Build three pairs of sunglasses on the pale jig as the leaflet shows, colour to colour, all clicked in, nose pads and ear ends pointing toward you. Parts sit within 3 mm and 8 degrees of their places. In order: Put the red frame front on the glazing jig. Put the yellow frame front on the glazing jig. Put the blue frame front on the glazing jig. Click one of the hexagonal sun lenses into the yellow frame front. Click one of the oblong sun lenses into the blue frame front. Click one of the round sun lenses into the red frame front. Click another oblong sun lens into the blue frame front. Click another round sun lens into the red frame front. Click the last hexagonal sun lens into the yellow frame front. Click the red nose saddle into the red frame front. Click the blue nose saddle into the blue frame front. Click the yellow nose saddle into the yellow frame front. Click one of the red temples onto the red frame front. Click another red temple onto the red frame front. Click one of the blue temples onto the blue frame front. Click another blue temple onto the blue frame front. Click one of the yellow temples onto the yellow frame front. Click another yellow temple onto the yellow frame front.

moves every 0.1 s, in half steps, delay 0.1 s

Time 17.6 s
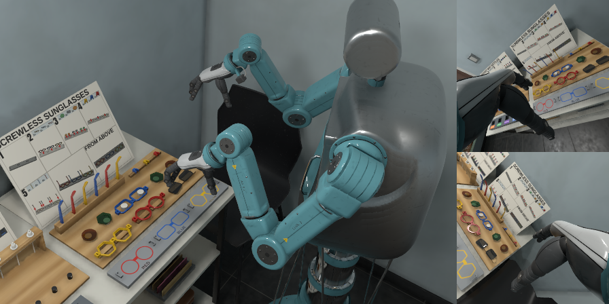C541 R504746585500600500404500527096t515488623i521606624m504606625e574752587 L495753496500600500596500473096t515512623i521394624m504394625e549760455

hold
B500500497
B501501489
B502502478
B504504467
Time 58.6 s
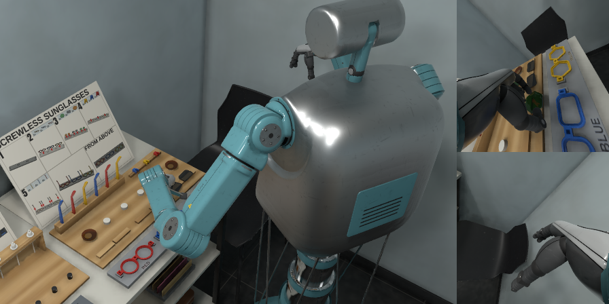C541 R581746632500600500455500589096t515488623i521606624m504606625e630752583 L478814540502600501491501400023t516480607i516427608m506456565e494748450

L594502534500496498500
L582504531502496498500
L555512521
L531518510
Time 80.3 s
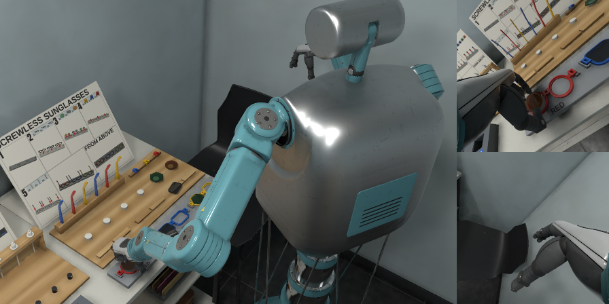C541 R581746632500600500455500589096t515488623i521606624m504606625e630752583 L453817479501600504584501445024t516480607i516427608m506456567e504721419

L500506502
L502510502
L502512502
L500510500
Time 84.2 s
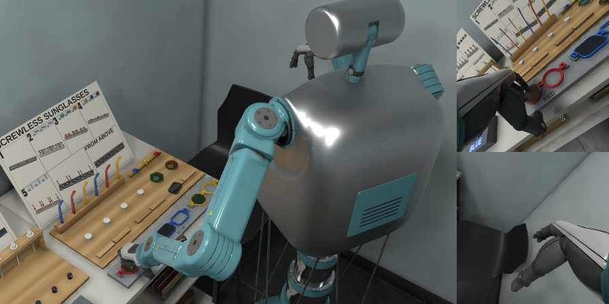C541 R581746632500600500455500589096t515488623i521606624m504606625e630752583 L459817476501600504584501445031t515485607i516421608m506456574e510721417

L500476500i500500499
L500488500
hold
hold
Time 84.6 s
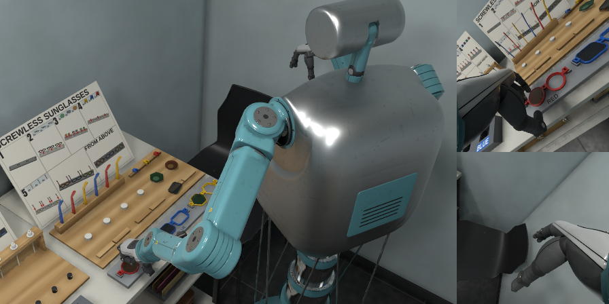C541 R581746632500600500455500589096t515488623i521606624m504606625e630752583 L459813476501600503584501445031t515485607i516421608m506456574e509718416

L505500522t501498499i500503500
L511498547500498500500t500499500i500501500
L519498575500494500500t500497500i500503499m500500498
L522496595498492500500t500497499i500503500m500500501
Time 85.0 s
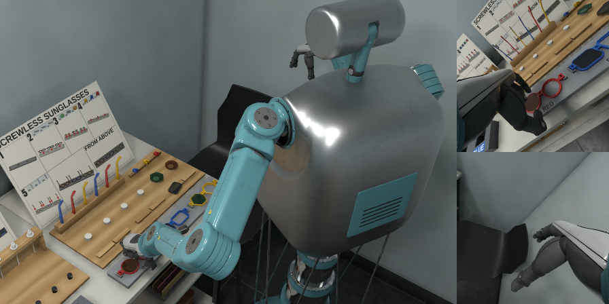C541 R581746632500600500455500589096t515488623i521606624m504606625e630752583 L461813482501600503584501446029t516484607i516423608m506456574e509720417

L525496605498492500500i500502500m500501500
L525496605498492500500m500500501
L525496605498492500500i500501500
L525494605500492500500t501497500i501504499m500500497
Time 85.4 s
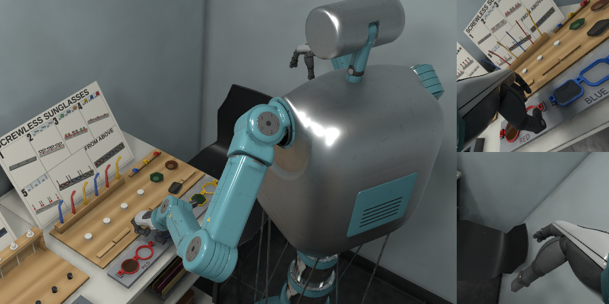C541 R581746632500600500455500589096t515488623i521606624m504606625e630752583 L466813504501600502588500452025t516481606i516425607m506457574e509735425

L527494605500492500500t501500500i500501500m500500501e495570576
L527496605498492500500i500499500m500500501
L525498605498492500500
L525496605500494500500
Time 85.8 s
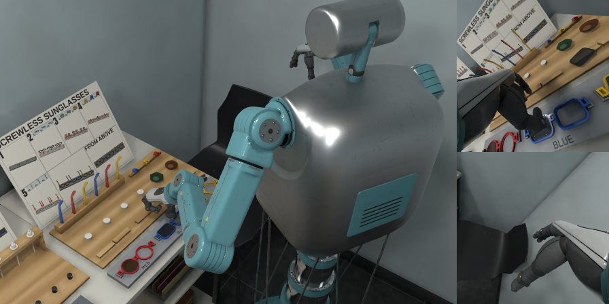C541 R581746632500600500455500589096t515488623i521606624m504606625e630752583 L471812526500600501590500457024t517480606i517426607m506456574e508750441

L525496605500494500500
L525496605500492500500
L524496597498492500500
L521498585498494500500
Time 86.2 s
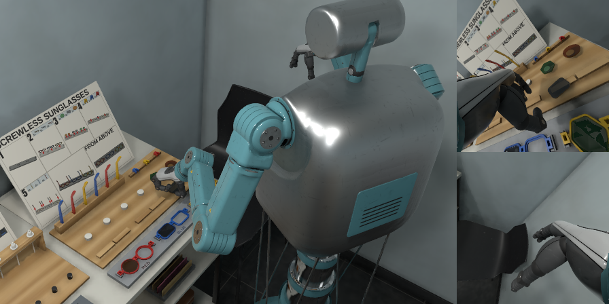C541 R581746632500600500455500589096t515488623i521606624m504606625e630752583 L476811548501600501593500463024t517480606i517426607m506456574e511762463

L514504559
L508510534
L505510512
L502504504502498500500
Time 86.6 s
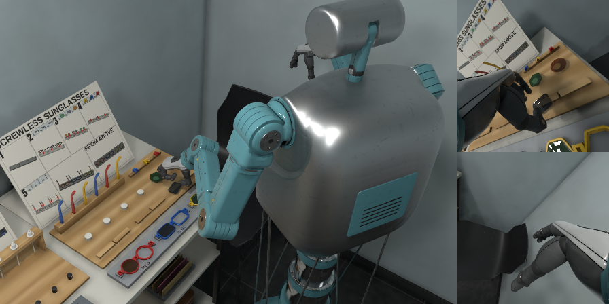C541 R581746632500600500455500589096t515488623i521606624m504606625e630752583 L479812559501600499593499464024t517480606i517426607m506456574e514765478

hold
hold
L498518500
L498536500e498500500
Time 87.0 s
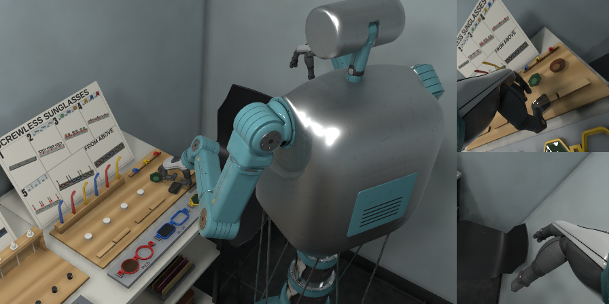C541 R581746632500600500455500589096t515488623i521606624m504606625e630752583 L479813560500600500594500465024t517480606i517426607m506456574e514765478

L500536500500498500500e500500502
L500526500
hold
L500504500
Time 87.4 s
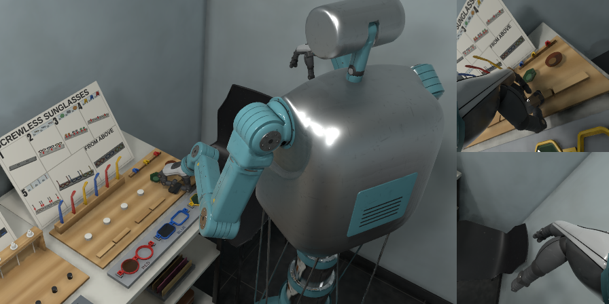C541 R581746632500600500455500589096t515488623i521606624m504606625e630752583 L479820560501600500594499466024t517480606i517426607m506456574e514765479

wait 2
Lt500498500i500502500
Lt500496500i500505500
hold
Li501505500
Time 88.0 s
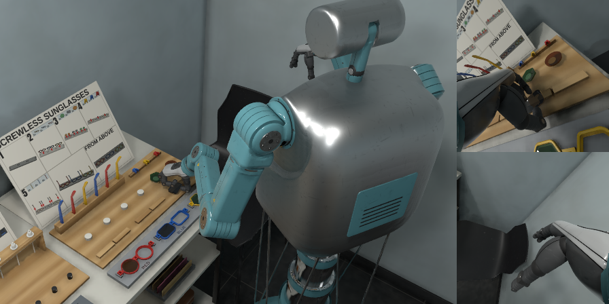C541 R581746632500600500455500589096t515488623i521606624m504606625e630752583 L479820560501600500594500466020t517478606i517429607m506456574e514765479

Lt500497500i500505500
Li500505500
Lt500501500i500501500
Lt500498499i500502499m500500497
L502500500
L502492500t500496499i500504499m500500497
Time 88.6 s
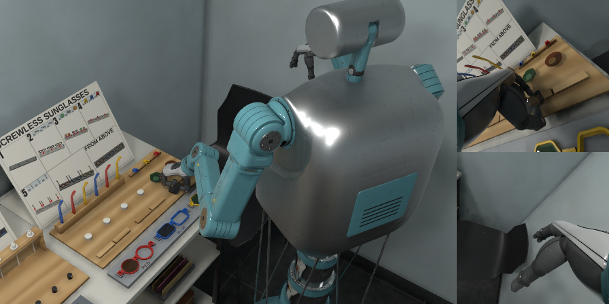C541 R581746632500600500455500589096t515488623i521606624m504606625e630752583 L479819560500600500594500466018t517477606i517432608m506456574e514765479

L500482500i501505499m500500497
L498476500m500500497
L500474500i501505498m500500497
L500482500
